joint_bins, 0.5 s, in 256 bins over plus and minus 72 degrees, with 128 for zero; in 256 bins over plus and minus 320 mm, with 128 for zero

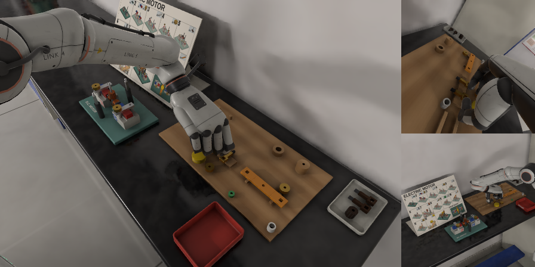R joints -1 43 79 -73 98 98, 656 -165 27, -6 -16 -99, -36 -92 17, 11, tips 24 44 154, 25 90 156, 9 62 104, -14 57 92, -30 56 83. Torso joints 530. Base. Camera 216 -368 606, 60 33 -73, 47 -88 -1

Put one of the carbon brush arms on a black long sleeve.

128 129 128 129 126 130 23 128 129 128 128 128 128 128 128 128 128 128 128 128 128 129 128 128 128 128
